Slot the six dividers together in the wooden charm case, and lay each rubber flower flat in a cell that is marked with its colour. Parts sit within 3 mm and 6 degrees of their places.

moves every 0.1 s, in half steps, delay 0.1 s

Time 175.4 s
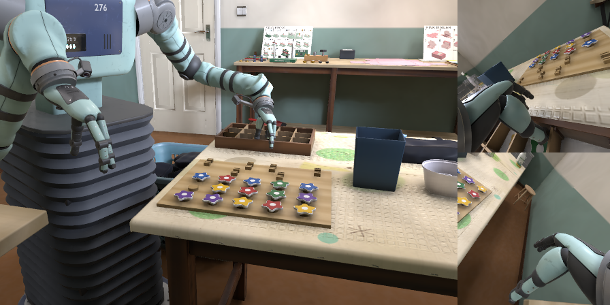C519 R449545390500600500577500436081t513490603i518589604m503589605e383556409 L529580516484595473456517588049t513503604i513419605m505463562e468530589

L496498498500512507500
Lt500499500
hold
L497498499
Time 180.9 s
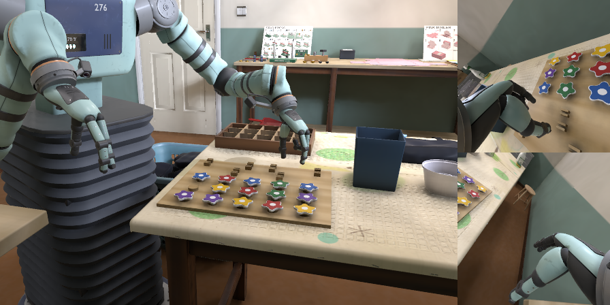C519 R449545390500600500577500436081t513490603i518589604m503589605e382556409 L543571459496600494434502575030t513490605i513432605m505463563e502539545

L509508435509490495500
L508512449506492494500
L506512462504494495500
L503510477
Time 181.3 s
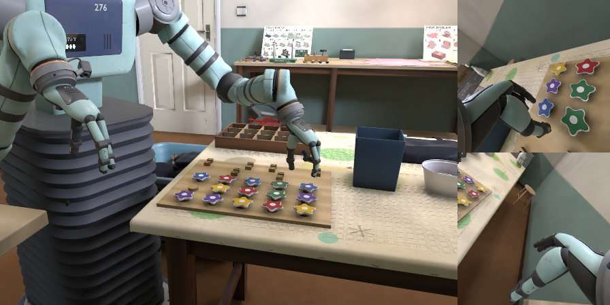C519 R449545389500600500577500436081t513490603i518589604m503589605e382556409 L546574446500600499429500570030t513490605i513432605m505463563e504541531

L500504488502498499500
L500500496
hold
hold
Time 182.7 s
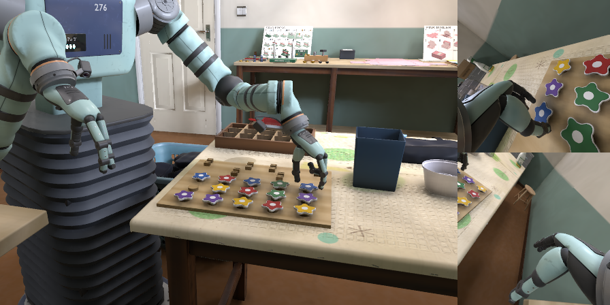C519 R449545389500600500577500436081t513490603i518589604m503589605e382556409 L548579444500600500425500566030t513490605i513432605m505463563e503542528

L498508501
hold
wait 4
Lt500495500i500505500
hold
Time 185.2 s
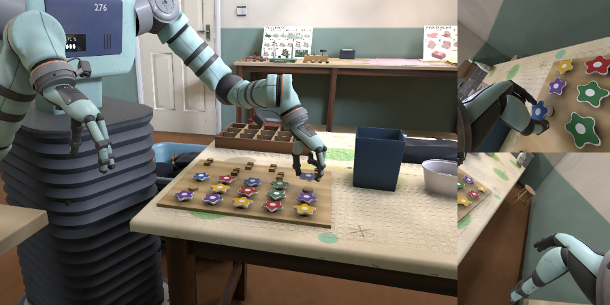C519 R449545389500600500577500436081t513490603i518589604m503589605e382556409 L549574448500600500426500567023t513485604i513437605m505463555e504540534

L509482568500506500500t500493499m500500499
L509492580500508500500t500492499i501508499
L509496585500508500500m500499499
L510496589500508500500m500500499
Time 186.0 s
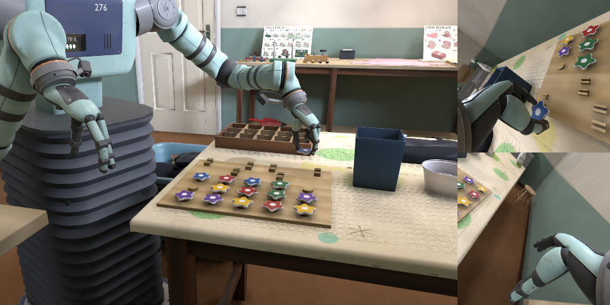C519 R449545390500600500577500436081t513490603i518589604m503589605e382556409 L553571484500600499434501575022t513485605i513438606m505462553e499530568

L512496593500508500500e475468561
L509498592500508500500
L509498587500508500500
L509500580503506501500
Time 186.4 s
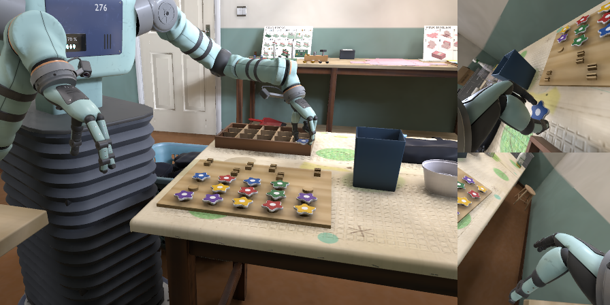C519 R449545390500600500577500436081t513490603i518589604m503589605e382556409 L556571505500600499438501579022t513485605i513438606m505462553e493522581

L509504568503506501500
L508506553
L502504536500502500500
L499502522500502500500
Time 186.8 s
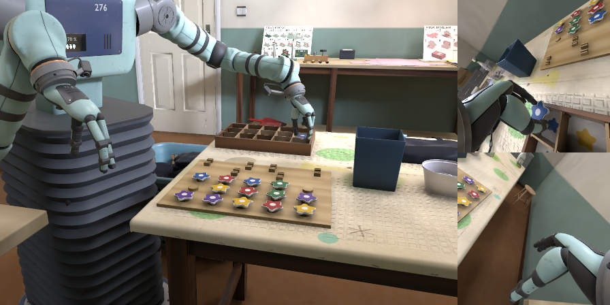C519 R449545390500600500577500436081t513490603i518589604m503589605e382556409 L558573519500600499441501581022t513485605i513438606m505462553e490519586

L497500511
hold
hold
hold
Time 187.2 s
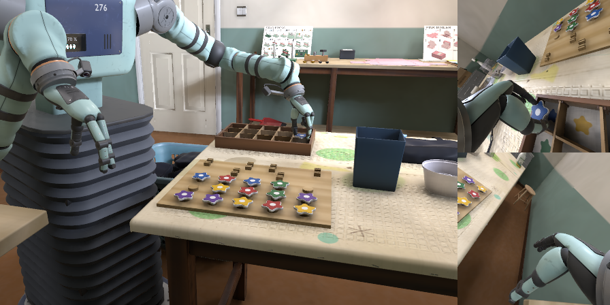C519 R449545390500600500577500436081t513490603i518589604m503589605e382556409 L558573521500600499442500581022t513485605i513438606m505462553e489518586

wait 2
L496498498
L494502497498502501500
L494504497
L495504496498502501500
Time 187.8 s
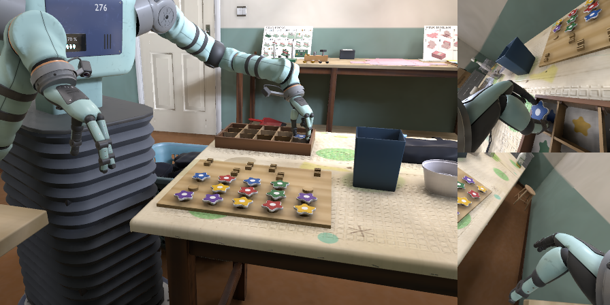C519 R449545390500600500577500436081t513490603i518589604m503589605e382556409 L557574520499600499442501582022t513485605i513438606m505462553e489519586

L496506498
L497506499t502492499m500500499
hold
hold
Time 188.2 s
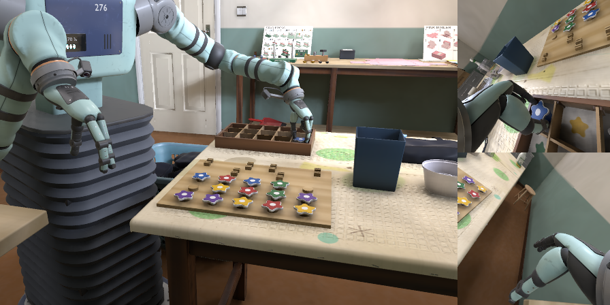C519 R449545390500600500577500436081t513490603i518589604m503589605e382556409 L557576520499600498443501582022t514485605i513438606m505462553e489520585

L497496499
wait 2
Lt500494499i501506499
Lt500498500i500502500
Lt500501500i500499500
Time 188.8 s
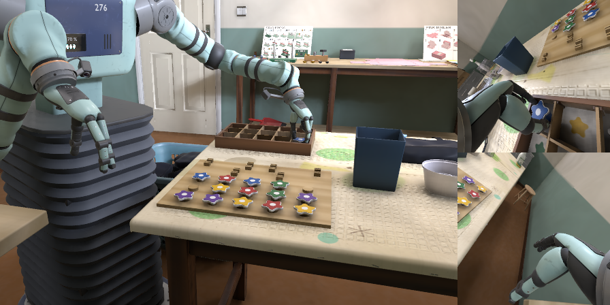C519 R449545390500600500577500436081t513490603i518589604m503589605e382556409 L557576520499600498443501582022t514485605i513438606m505462552e489520585

Lt500501500i500499500
Lt500502500i500498500
Lt500503500i500498500
Li500498500
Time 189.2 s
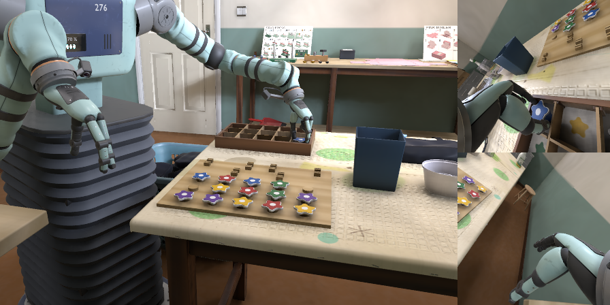C519 R449545390500600500577500436081t513490603i518589604m503589605e382556409 L557576520499600498443501582025t514486605i513435606m505462552e489520585

Lt500504500
hold
Lt501504500
Lt501505500
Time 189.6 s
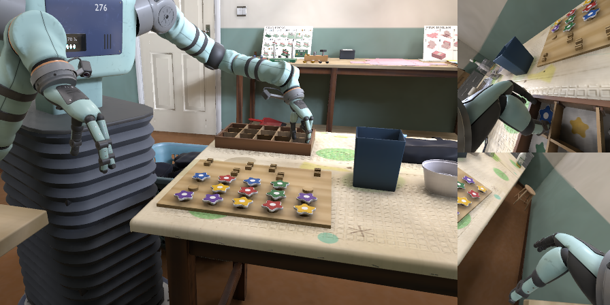C519 R449545390500600500577500436081t513490603i518589604m503589605e382556409 L557576520499600498443501582026t514487605i513434606m505462552e489520585

hold
Lt501505500
L498498501t501505500
L498494501
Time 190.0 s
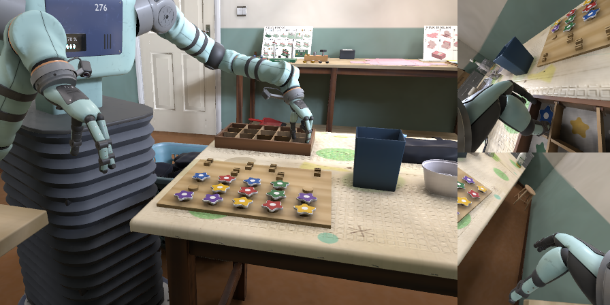C519 R449545390500600500577500436081t513490603i518589604m503589605e382556409 L557576520499600498443501582027t514488604i513434606m505462552e489520585

L497488499t502505500
L496482498
L492476491e500498500
L490478478499502498500t499498500m500501504
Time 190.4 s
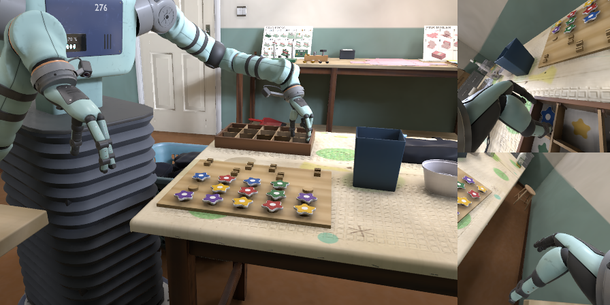C519 R449545390500600500577500436081t513490603i518589604m503589605e382556409 L557573519499600498443501582031t515492604i513434606m505462552e489519586

L485482462t498496500m500502506
L480488449t498496500m500501507
L478492441m500500505
L475496432m500499504
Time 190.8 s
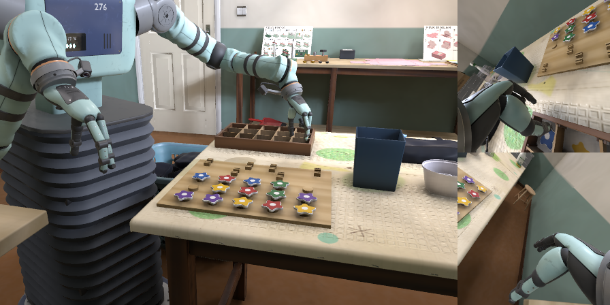C519 R449545390500600500577500436081t513490603i518589604m503589605e382555409 L553571508499600498444501583027t513489604i513434606m505464560e492521583

L470496423500502500500t499499500
L467494415
L467494415500502500500e521536449
L469494414
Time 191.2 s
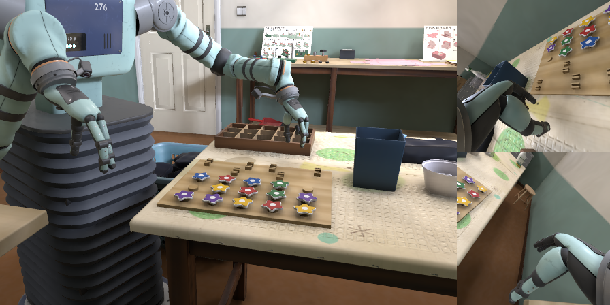C519 R449545390500600500577500436081t513490603i518589604m503589605e382556409 L547571490499600498445501583027t513488604i513434606m505463562e497527574

L468496412499502498500
L468498412
L471496413500502500500
L472494415
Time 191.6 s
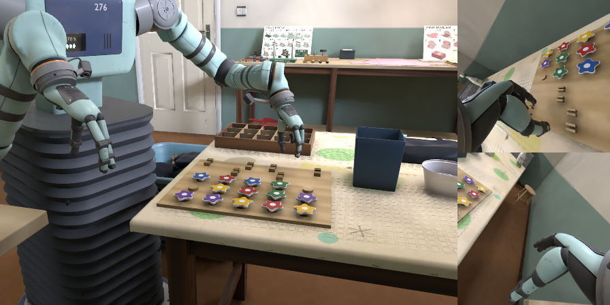C519 R449545390500600500577500436081t513490603i518589604m503589605e382556409 L541571471500600499446501584027t513488604i513434606m505463562e501534559

L471496413500502500500
L470496411e506530418
L470496416499502498500
L470498420
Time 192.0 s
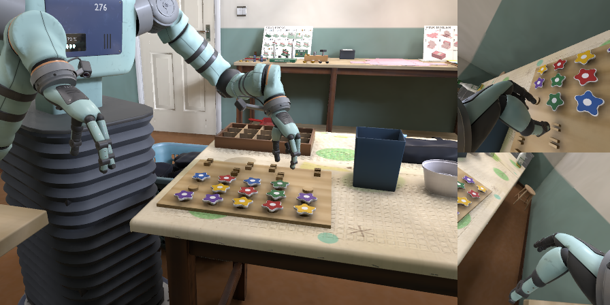C519 R449545389500600500577500436081t513490603i518589604m503589605e382556409 L534571451500600499447501585027t513488604i513434606m505463562e503540542

L474504430
L477508439500502500500
L480510454
L486510467
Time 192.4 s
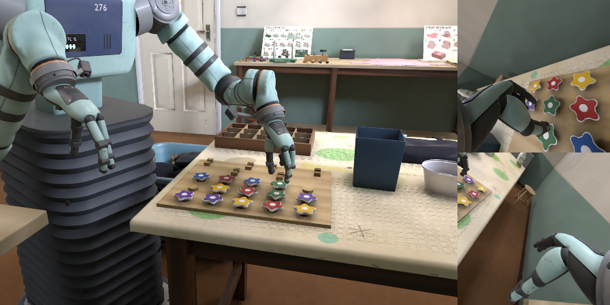C519 R449545389500600500577500436081t513490603i518589604m503589605e382556409 L530573438500600500448500585027t513488604i513434606m505463562e502542529

L493506479499500498500
L496502489
hold
hold
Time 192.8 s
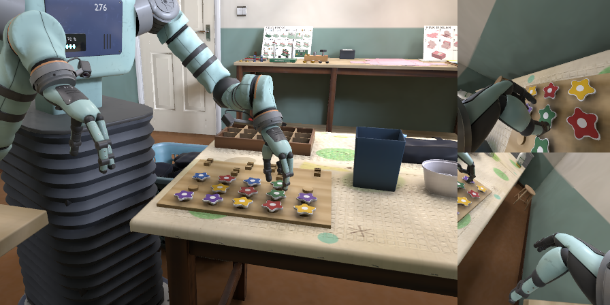C519 R449545389500600500577500436081t513490603i518589604m503589605e382556409 L529575434500600499448501585027t513488604i513434606m505463562e502543526

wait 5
L499498503
hold
hold
L499502503t500502500i500498500
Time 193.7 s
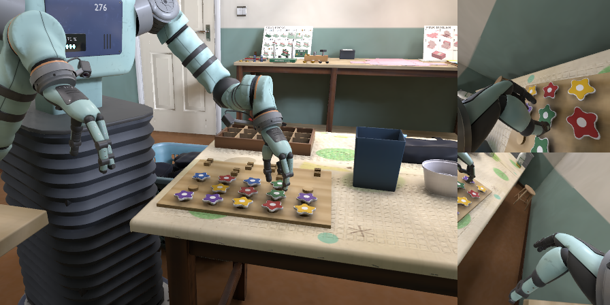C519 R449545389500600500577500436081t513490603i518589604m503589605e382556409 L529575435500600499448501585027t513488604i513434606m505463562e502543527

L500506504501500502500i500497500
L499510503t500502500
L498512501
L498514501
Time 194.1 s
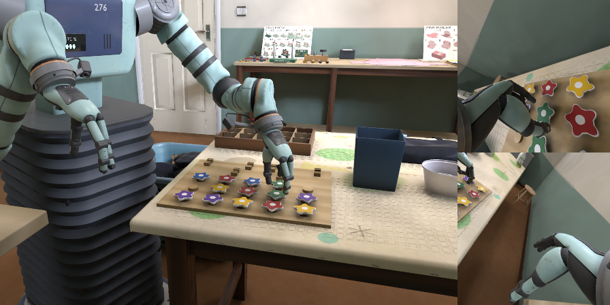C519 R449545389500600500577500436081t513490603i518589604m503589605e382556409 L529578435499600500448500585030t512490604i513431606m505463562e501543527

L498514501
L498510501
L498506501
L498502501
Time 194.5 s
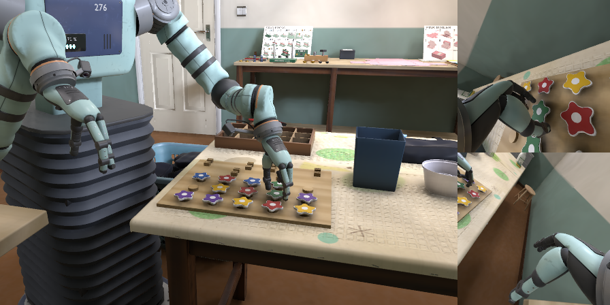C519 R449545389500600500577500436081t513490603i518589604m503589605e382556409 L529581435500600500448500585030t512490604i513431606m505463562e500544527

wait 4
Lt500495500i500504500
hold
Lt500495500i500505500
L498498501t500496500i500505500
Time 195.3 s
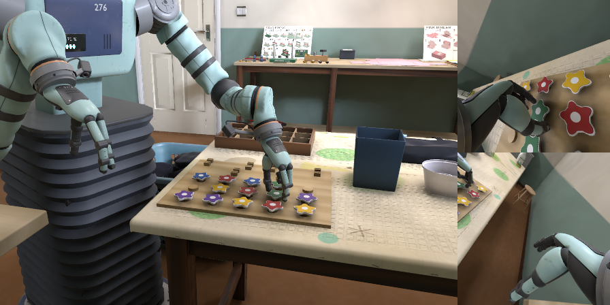C519 R449545389500600500577500436081t513490603i518589604m503589605e382556409 L529581435500600500448500585025t513486604i513434606m505463562e500544527

Lt500501500i500501500
Lt500496499i500505499
Lm500500498
Lt500494499i500505499m500500497
hold
Li501505500m500500497
hold
Li501506499m500500498
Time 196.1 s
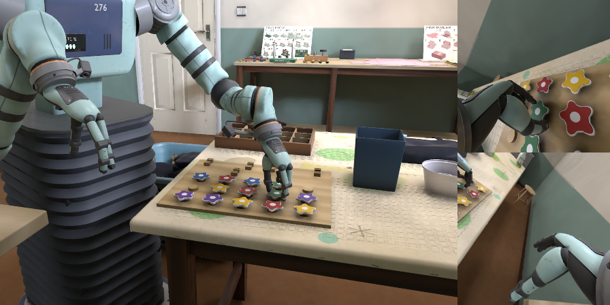C519 R449545389500600500577500436081t513490603i518589604m503589605e382556409 L529581435500600500448500585022t512485604i513437606m505463558e500544527

Lt501494500m500500498
L498494501
L498490501
L498484501t501493499m500500499
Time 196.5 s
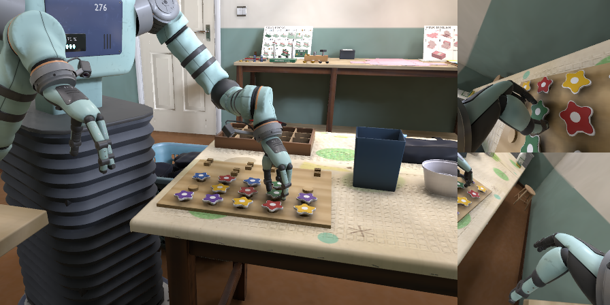C519 R449545389500600500577500436081t513490603i518589604m503589605e382556409 L529580435500600500448500585022t513485605i513437605m505463556e500544527

L499476503
L502470512i500506499
L506468527
L511470540i500507499
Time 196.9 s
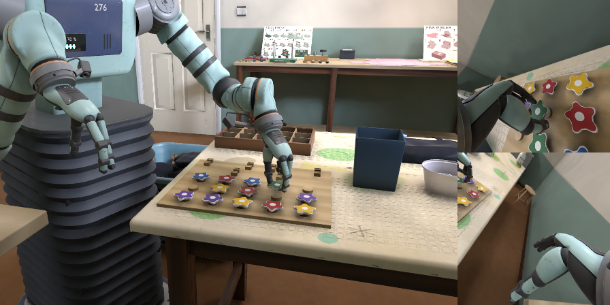C519 R449545389500600500577500436081t513490603i518589604m503589605e382556409 L530575438500600499448500585022t513484604i513437605m505463555e502542530

L516474548m500499499
L519480558t500492499i501508499
L524488569502498499500m500499498
L525496576
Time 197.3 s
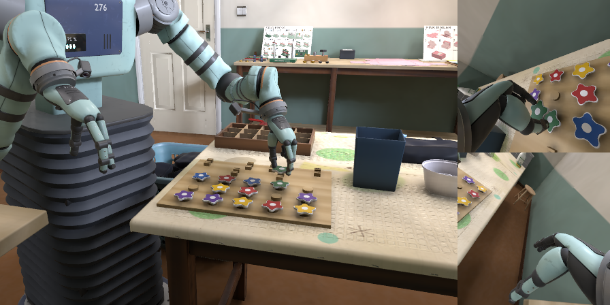C519 R449545389500600500577500436081t513490603i518589604m503589605e382556409 L534571451500600500447500585022t513484604i513437605m505462554e503540541

L523498581
L525498585
L527498588
L527498588
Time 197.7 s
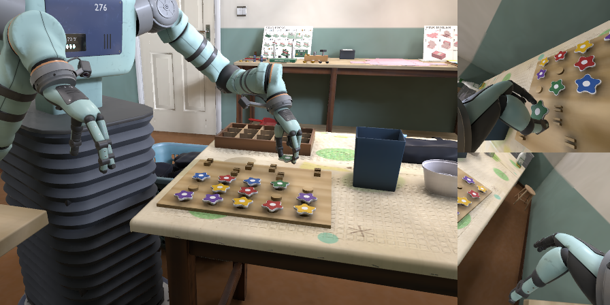C519 R449545390500600500577500436081t513490603i518589604m503589605e382556409 L540571469500600500447500585022t512484604i513437605m505462553e502534558

L528494585500498500500
L528494585e484470560
L526496586
L527496588
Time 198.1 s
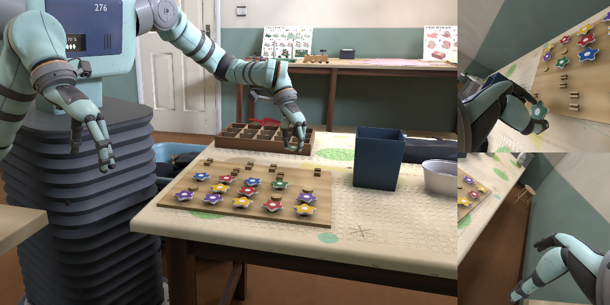C519 R449545390500600500577500436081t513490603i518589604m503589605e383556409 L547571489500600500446500584022t512484604i513437605m505462553e498527572

L526494586e478468547
L526496586
L525498585502498499500
L525498585
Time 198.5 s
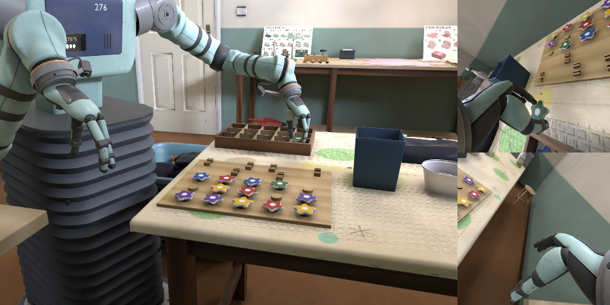C519 R449545390500600500577500436081t513490603i518589604m503589605e382556409 L553570508500600500446501584022t512484604i513437605m505462553e493519583

L524494586
L522496582e479484524
L522498575500498500500
L521502564
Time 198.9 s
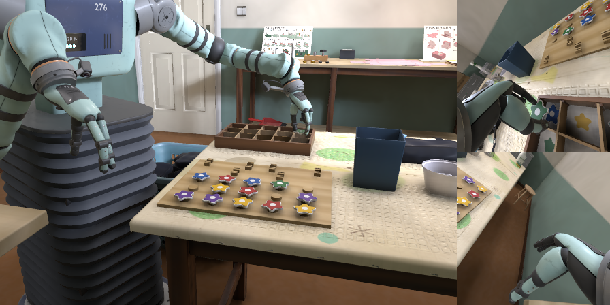C519 R449545390500600500577500436081t513490603i518589604m503589605e382555409 L559570526500600499445501584022t512484604i513437605m505462553e489515588

L514506549
L510506533
L505504520
L501500511
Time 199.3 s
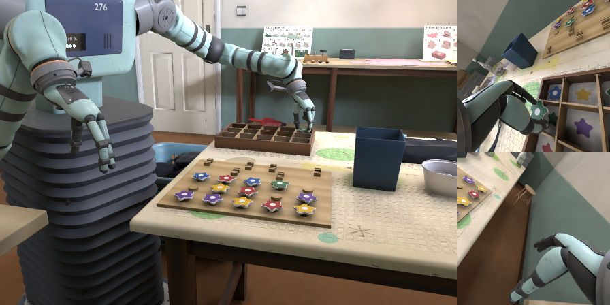C519 R449545390500600500577500436081t513490603i518589604m503589605e382555409 L562572534500600499445501584022t512484604i513437605m505462553e487516589

hold
hold
hold
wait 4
L496496498
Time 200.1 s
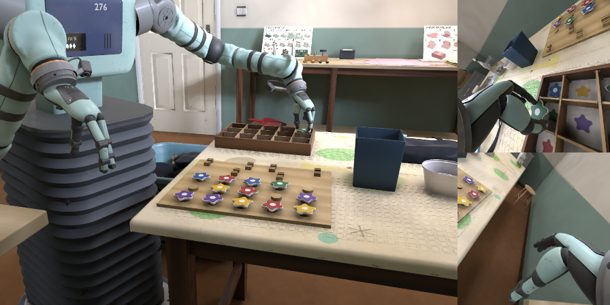C519 R449545390500600500577500436081t513490603i518589604m503589605e382555409 L562572535500600500445500583022t512484604i513437605m505462553e487516589

hold
hold
hold
L496498498501500502500
L494502497
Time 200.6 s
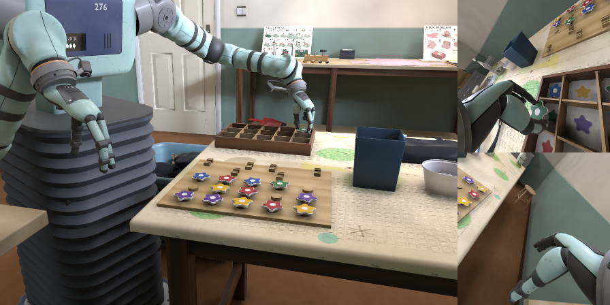C519 R449545390500600500577500436081t513490603i518589604m503589605e382555409 L561573534500600500445500583022t512484604i513437605m505462553e487515589

L494506497499500503500
L494506497
L495508496
L496508498
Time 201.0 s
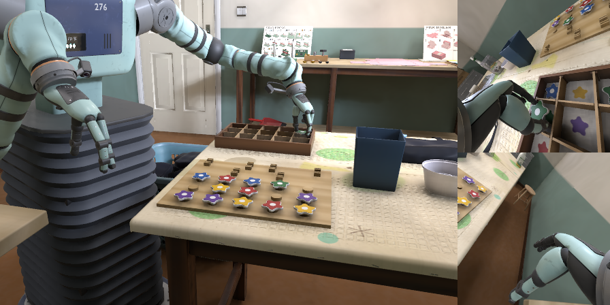C519 R449545390500600500577500436081t513490603i518589604m503589605e382555409 L560575533498600500445499583022t512484604i513437605m505462553e487517588

L497504499
hold
hold
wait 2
L498496501499500505500
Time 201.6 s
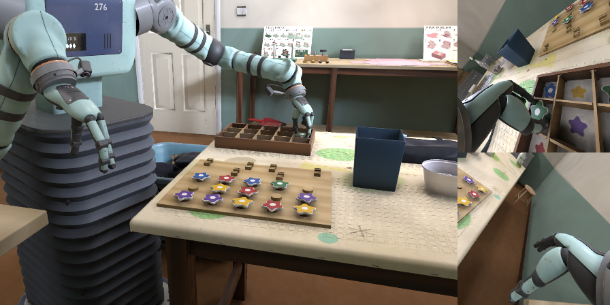C519 R449545390500600500577500436081t513490603i518589604m503589605e382555409 L560576533498600500445499583022t512484604i513437605m505462553e487517588

L499496503498500508500
L499494503
hold
hold
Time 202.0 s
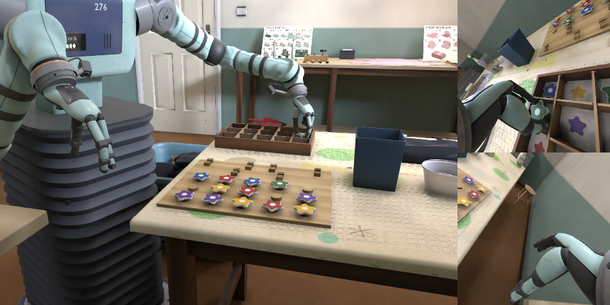C519 R449545390500600500577500436081t513490603i518589604m503589605e382555409 L561576534494600499445498583022t512484604i513437605m505462553e488517588

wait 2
Lt500496500i500504500
Lt500499500i500501500
Lt500501500i500499500
Lt500502500i500498500
hold
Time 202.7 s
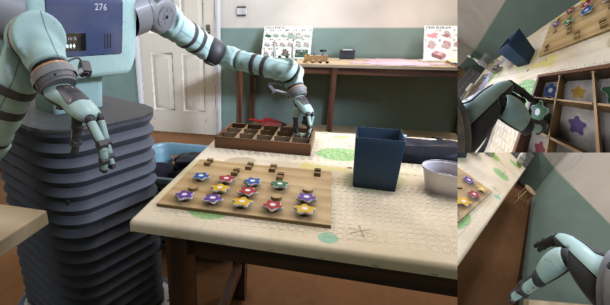C519 R449545390500600500577500436081t513490603i518589604m503589605e382555409 L561576534495600499445498583025t512486605i513435605m505462553e488517588

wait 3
Lt500502500i500498500
hold
Li500499500
Lt500503500
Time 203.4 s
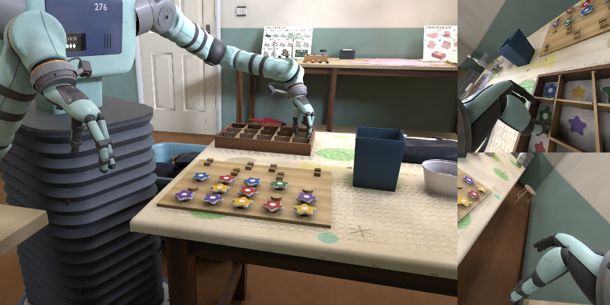C519 R449545390500600500577500436081t513490603i518589604m503589605e382555409 L561576534495600499445498583027t512487605i513433605m505462553e488517588

hold
hold
Lt501503500
hold
L497498499498500501500
Lt501504500
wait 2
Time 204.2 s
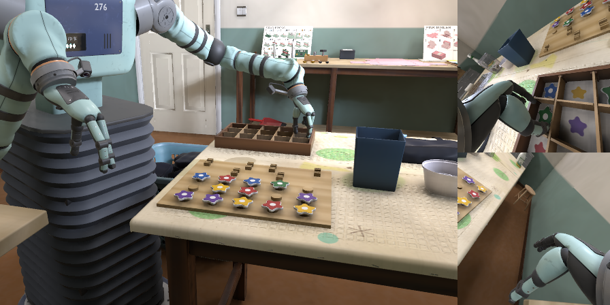C519 R449545390500600500577500436081t513490603i518589604m503589605e382555409 L561576534494600498445498584028t512488604i513433605m505462553e488517587

hold
L497490502
L496482500t502503500
L493478492
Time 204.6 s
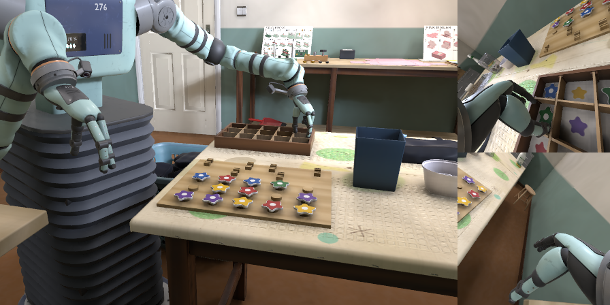C519 R449545390500600500577500436081t513490603i518589604m503589605e382555409 L560574534494600498445498584030t513490604i513433605m505462553e488516588

L491478484t500499500m500501503
L489482469m500500505
L486488455502500499500i500499500m500500505
L482492444m500500505
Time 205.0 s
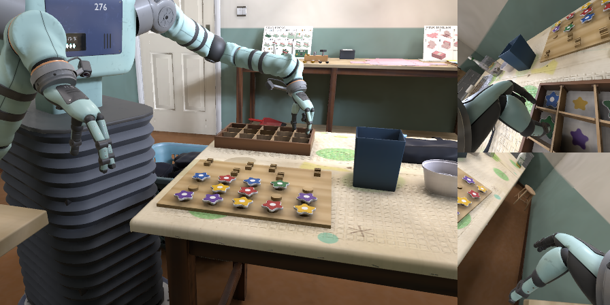C519 R449545390500600500577500436081t513490603i518589604m503589605e382555409 L558571527494600499445498584029t513490604i513433605m505462557e490514588

L477494435499500498500m500501504
L475496424t500499500m500501503e516518479
L472496419499500498500
L473496416m500500501
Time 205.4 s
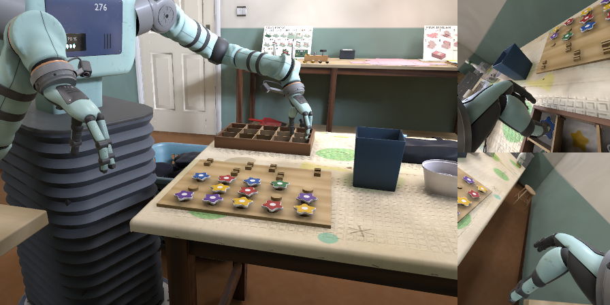C519 R449545390500600500577500436081t513490603i518589604m503589605e382556409 L553571511495600499445498583028t513489604i513433605m505463562e493517584

L472496415501500497500
L472496415e521536456
L473496416
L471498417499498498500
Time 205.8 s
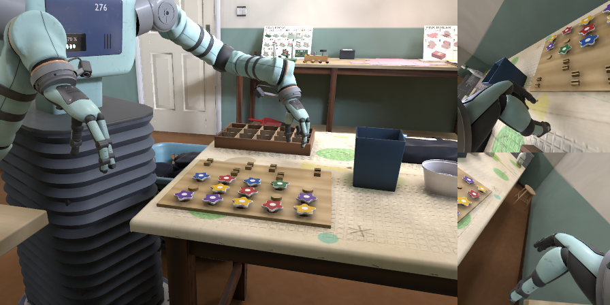C519 R449545390500600500577500436081t513490603i518589604m503589605e382556409 L548571492496600499445498583028t513489604i513433605m505463562e499524575

L468498417
L468496412
L470494411
L469494414499500498500
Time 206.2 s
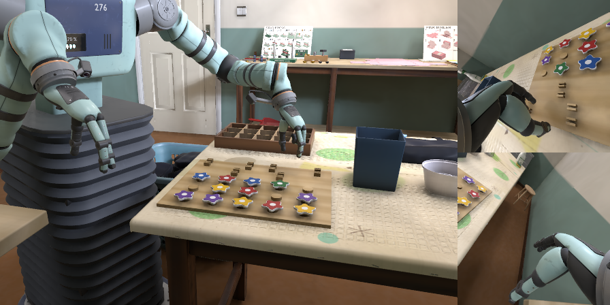C519 R449545390500600500577500436081t513490603i518589604m503589605e382556409 L542572473497600500444499583028t513489604i513433605m505463562e503531561

L469494418e508534426
L471494417501500497500
L471498417
L473498416
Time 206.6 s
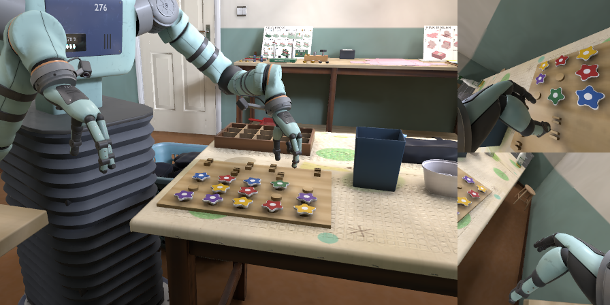C519 R449545389500600500577500436081t513490603i518589604m503589605e382556409 L535571454498600500444499583028t513489604i513433605m505463562e505537545

L472498415499500498500
L470500416
L472500419
L475500424499498498500
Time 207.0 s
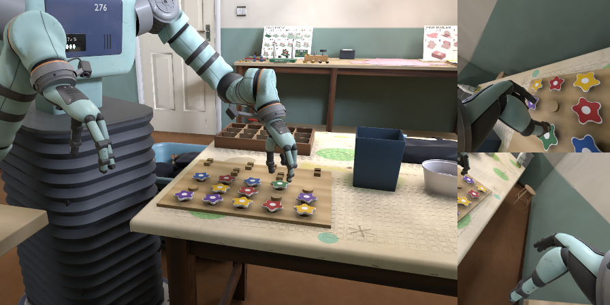C519 R449545389500600500577500436081t513490603i518589604m503589605e382556409 L530572435499600500444499583028t513489604i513433605m505463562e504540527

L478504434
L482510448499500498500
L486512460
L488510475499500498500
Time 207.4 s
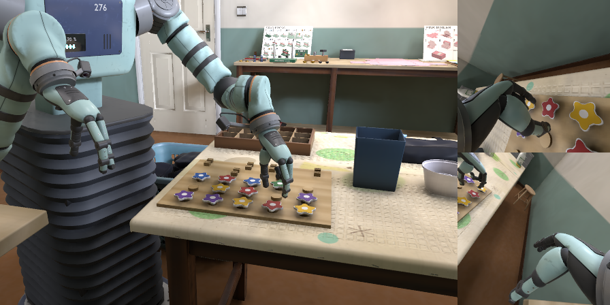C519 R449545389500600500577500436081t513490603i518589604m503589605e382556409 L526575423500600500443499582028t513489604i513433605m505463562e502541515

L493504488
L495500496
hold
hold
